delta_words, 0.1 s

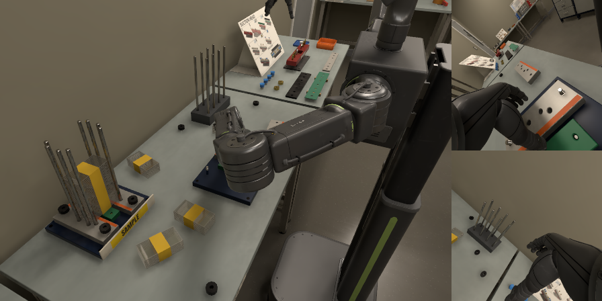R 205 294 1232, 0 100 0, -91 0 42, 81, tips 13 -10 103, 18 89 104, 3 89 105, -11 90 102, -24 88 86. L 60 629 814, -4 100 3, -46 1 -89, 70, tips 13 2 104, 18 -80 105, 3 -80 105, -11 -81 103, -23 -81 89. Base. Camera 691, 0 61 79, 100 -1 0

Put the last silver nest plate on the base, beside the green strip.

R right 0 L up 22 near 1 tipaway 0 open 1t500501500i500500500m500500500r500500500l500500501 B500500500
